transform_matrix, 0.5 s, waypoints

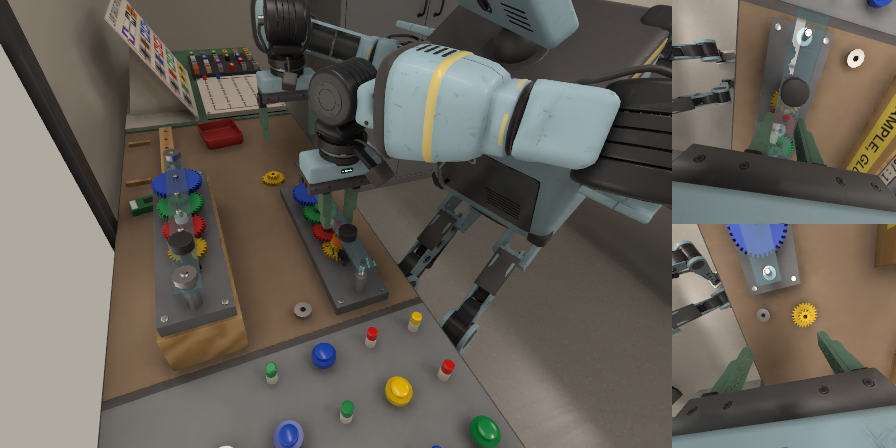R 402 -292 112, 1 0 -100, 96 -29 0, 89. L 481 -33 88, 0 0 -100, 96 -30 0, 29. Base. Camera 771 291 458, -50 -56 -66, -77 63 5
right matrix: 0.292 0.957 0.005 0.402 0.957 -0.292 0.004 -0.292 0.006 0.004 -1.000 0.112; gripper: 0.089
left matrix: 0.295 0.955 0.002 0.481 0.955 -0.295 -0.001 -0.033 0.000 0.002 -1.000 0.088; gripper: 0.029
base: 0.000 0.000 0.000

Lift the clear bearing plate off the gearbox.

right matrix: 0.291 0.957 0.005 0.402 0.957 -0.292 0.004 -0.292 0.006 0.004 -1.000 0.112
left matrix: 0.295 0.955 0.001 0.494 0.955 -0.295 -0.002 0.006 -0.001 0.002 -1.000 0.169; gripper: 0.018
